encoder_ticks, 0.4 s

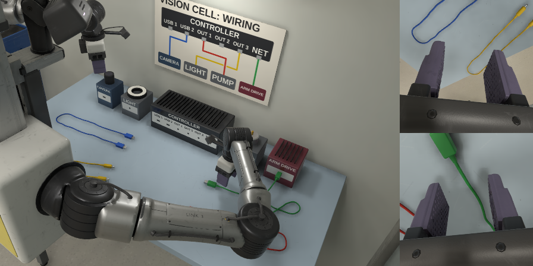R joints 69 55 -74 99 80 -88 -47, 526 -318 60, 0 6 -100, 100 -1 0, 46. L joints 117 44 -97 111 111 -91 27, 466 184 307, 5 -4 -100, -63 -78 0, 46. Torso joints 316. Base. Camera -266 -672 968, 65 39 -65, 57 -82 8
2829,2676,1212,3179,2962,1042,1513,46,3382,2552,942,3306,3308,1009,2357,46,316,0,0,2048

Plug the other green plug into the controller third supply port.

2817,2668,1204,3198,2958,1050,1443,46,3382,2552,942,3306,3308,1009,2357,46,316,0,0,2048
